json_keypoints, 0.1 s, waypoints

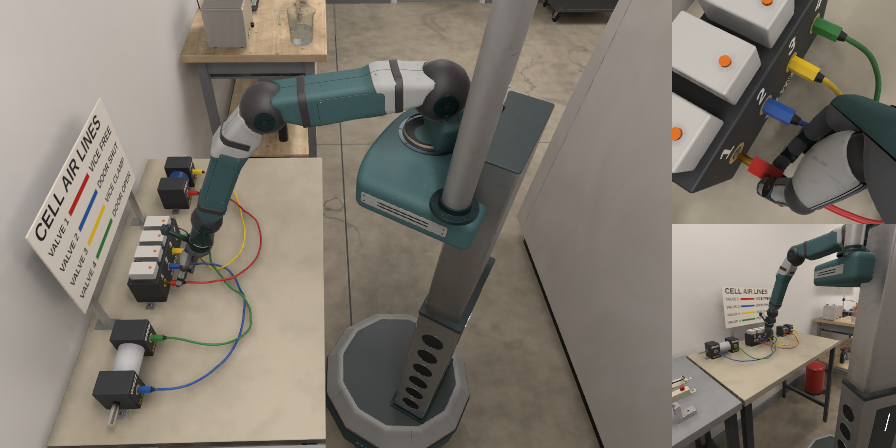R 547 383 49, 0 72 -69, 49 -61 -63, 4, tips 18 34 124, 15 61 125, 7 45 63. Base. Camera -170 784 1107, 33 -57 -75, -86 -52 1
{"arm": {"points": [547.0, 296.3, 132.6, 541.4, 389.9, 56.8, 553.0, 375.5, 41.9], "thumb": [18.1, 34.5, 124.5], "index": [15.4, 61.1, 125.1], "middle": [6.5, 45.2, 62.6]}, "base": [0.0, 0.0, 0.000]}

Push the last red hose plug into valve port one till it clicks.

{"arm": {"points": [551.2, 298.6, 132.8, 546.5, 391.2, 56.0, 556.2, 379.1, 43.4], "thumb": [18.2, 45.4, 121.3], "index": [16.7, 51.2, 122.1], "middle": [6.5, 45.1, 63.0]}}
